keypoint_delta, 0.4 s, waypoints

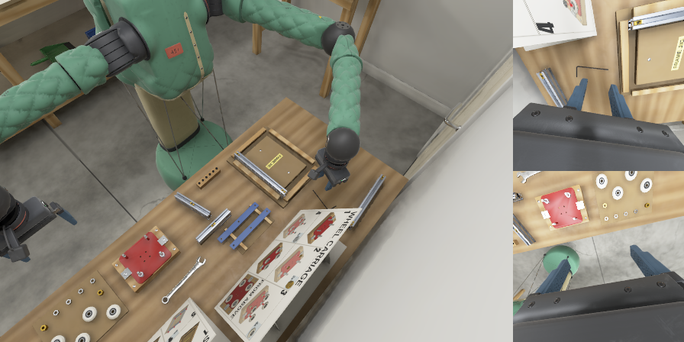R -480 697 210, 0 100 0, -67 0 -74, 110. L 234 848 447, -1 100 1, -41 -1 91, 40. Base. Camera 974, 1 87 49, 100 -2 0

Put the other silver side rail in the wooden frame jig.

R500500500 L627494431480500480524499514 B500500500
